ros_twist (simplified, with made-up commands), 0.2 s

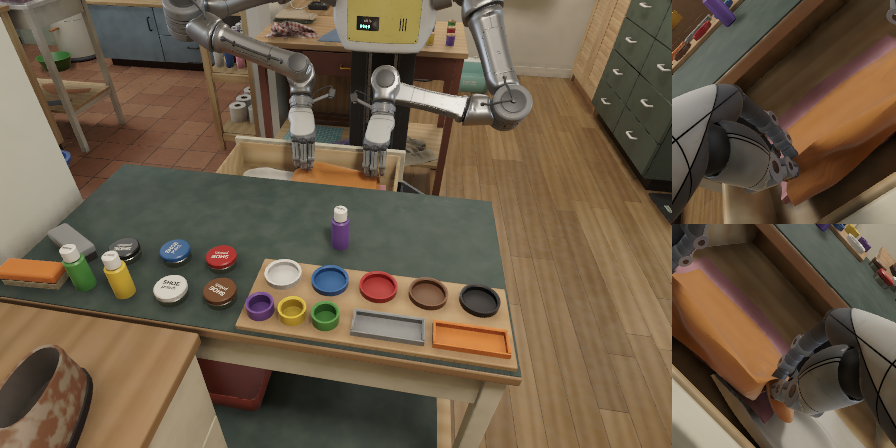R 482 -171 751, 3 -4 -100, 98 20 3, 0, tips 19 54 132, 24 68 135, 6 63 135, -11 62 131. L 489 13 748, 3 4 -100, -100 7 -3, 0, tips 19 -51 133, 25 -66 134, 6 -60 136, -11 -58 131. Base. Camera 1506 62 1376, -77 -11 -63, -15 99 0

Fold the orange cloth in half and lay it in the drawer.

right_twist: {linear: {x: -0.042, y: 0.001, z: -0.043}, angular: {x: 0.02, y: 0.19, z: -0.42}}
right_gripper: {position: 0.000}
right_thumb: {thumb_x: 0.000, thumb_y: 0.000, thumb_z: 0.000}
right_index: {index_x: 0.000, index_y: 0.000, index_z: 0.000}
right_middle: {middle_x: 0.000, middle_y: 0.000, middle_z: 0.000}
right_ring: {ring_x: 0.000, ring_y: 0.000, ring_z: 0.000}
left_twist: {linear: {x: -0.048, y: 0.002, z: -0.051}, angular: {x: -0.04, y: 0.22, z: 0.00}}
left_gripper: {position: 0.000}
left_thumb: {thumb_x: 0.000, thumb_y: 0.000, thumb_z: 0.000}
left_index: {index_x: 0.000, index_y: 0.000, index_z: 0.000}
left_middle: {middle_x: 0.000, middle_y: 0.000, middle_z: 0.000}
left_ring: {ring_x: 0.000, ring_y: 0.000, ring_z: 0.000}
cmd_vel: {linear: {x: 0.000, y: 0.000}, angular: {z: 0.00}}
